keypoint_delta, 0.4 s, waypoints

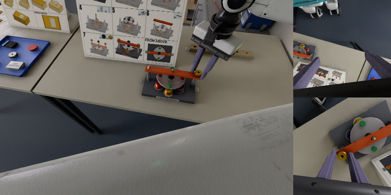R 201 395 341, 0 100 0, -68 0 74, 35. L -262 27 207, 0 100 0, -97 0 -24, 128. Base. Head -14 60. Camera 511, 0 87 50, 100 0 0

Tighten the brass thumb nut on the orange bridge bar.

R500500499518500544482500457 L500500500 B500500500
